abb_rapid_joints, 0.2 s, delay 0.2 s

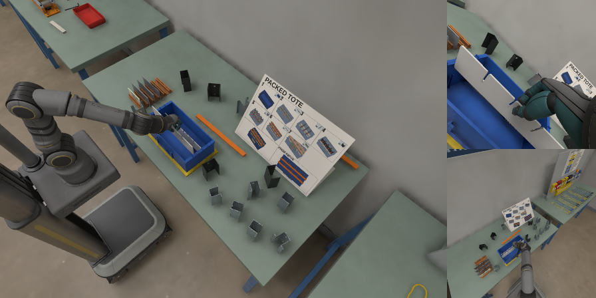R joints 18 2 -22 118 51 40 -75, 433 -183 139, 9 7 -99, 100 3 10, 0, tips 12 34 105, 16 45 105, 4 45 105. Torso joints 505. Base. Camera 135 -785 1031, 36 38 -85, 73 -68 0
MoveAbsJ [18.0,1.6,-22.5,117.7,50.6,40.3,-74.6], vmax, fine, tool0;
g_MoveTo 0.0;
Set_thumb [12.4,34.4,104.6];
Set_index [16.3,45.0,105.4];
Set_middle [3.9,44.8,105.2];
Set_torso [505.0];
Set_base [0.0,0.0,0.0];

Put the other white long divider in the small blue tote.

MoveAbsJ [18.3,2.6,-22.5,118.6,52.8,39.7,-77.3], vmax, fine, tool0;
Set_thumb [14.8,50.4,98.5];
Set_index [16.4,34.2,101.0];
Set_middle [3.7,38.3,102.1];
